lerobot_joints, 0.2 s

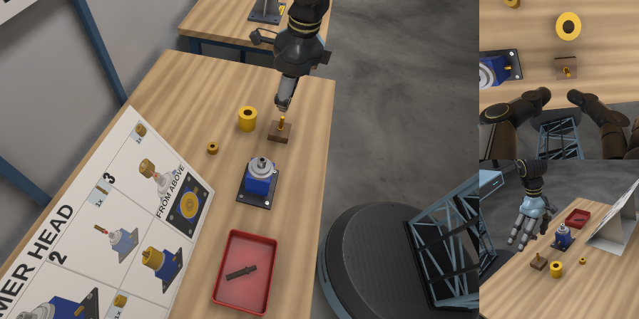R joints -1 27 -21 118 11 37 82, 599 -181 172, 0 -5 -100, -34 -94 5, 23, tips 0 -24 176, 30 125 157, 0 22 178, -30 125 157. Torso joints 517. Camera 696 323 618, 2 -57 -82, -100 -6 2
{"j1.pos": -0.5, "j2.pos": 26.7, "j3.pos": -21.3, "j4.pos": 117.5, "j5.pos": 10.9, "j6.pos": 37.1, "j7.pos": 82.4, "grip.pos": 15, "thumb_x.pos": 0.0, "thumb_y.pos": -24.1, "thumb_z.pos": 175.7, "index_x.pos": 30.3, "index_y.pos": 124.8, "index_z.pos": 156.9, "middle_x.pos": 0.0, "middle_y.pos": 22.0, "middle_z.pos": 177.7, "ring_x.pos": -30.3, "ring_y.pos": 124.8, "ring_z.pos": 156.9, "t1.pos": 516.5}

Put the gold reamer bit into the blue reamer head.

{"j1.pos": 2.5, "j2.pos": 30.8, "j3.pos": -20.4, "j4.pos": 117.3, "j5.pos": 12.5, "j6.pos": 34.0, "j7.pos": 80.0, "grip.pos": 15, "thumb_x.pos": 0.0, "thumb_y.pos": -24.9, "thumb_z.pos": 175.6, "index_x.pos": 30.3, "index_y.pos": 125.0, "index_z.pos": 157.1, "middle_x.pos": 0.0, "middle_y.pos": 21.9, "middle_z.pos": 177.7, "ring_x.pos": -30.3, "ring_y.pos": 124.9, "ring_z.pos": 157.1, "t1.pos": 516.5}
